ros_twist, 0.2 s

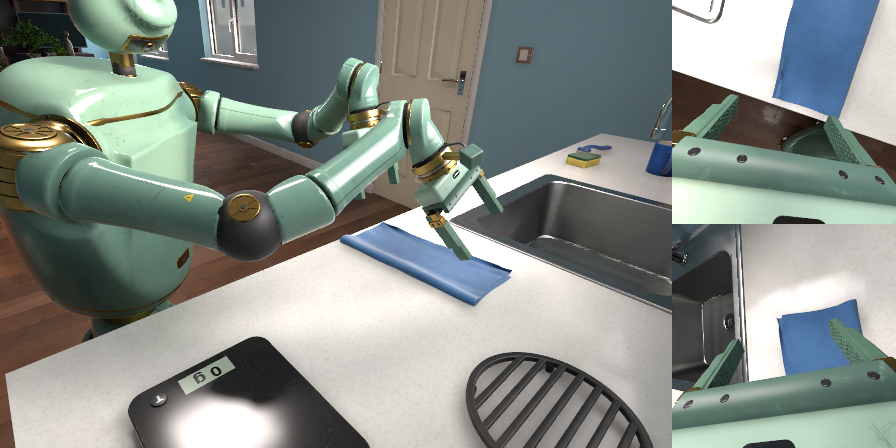R 747 -135 91, 63 -11 -77, -56 -75 -36, 110. L 583 42 94, 24 -19 -95, -61 -79 0, 110. Camera 541 -721 380, -5 89 -45, 100 7 2

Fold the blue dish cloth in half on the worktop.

right_twist: {linear: {x: -0.083, y: 0.015, z: 0.107}, angular: {x: 0.00, y: 0.00, z: 0.00}}
right_gripper: {position: 0.110}
left_twist: {linear: {x: -0.037, y: 0.025, z: 0.128}, angular: {x: 0.00, y: 0.00, z: 0.00}}
left_gripper: {position: 0.110}
